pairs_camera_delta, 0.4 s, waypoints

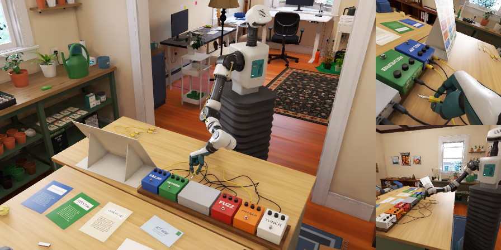R 36 236 1633, -14 98 16, -88 -19 42, 2, tips 15 33 125, 16 57 126, 6 44 65, -10 42 57, -21 41 52. Base. Camera 1051, 0 -88 -48

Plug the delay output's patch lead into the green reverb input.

position x=-13 y=+20 z=-13 rotation rx=+0.1 ry=+7.0 rz=+3.7 grip=-2 thumb thumb_x=+2 thumb_y=+12 thumb_z=-4 index index_x=+1 index_y=-11 index_z=-4 middle middle_x=+0 middle_y=+1 middle_z=-1 ring ring_x=+0 ring_y=+0 ring_z=+0 little little_x=+0 little_y=+0 little_z=-1 | base forward=+1 left=+0 turn_left=+0.0
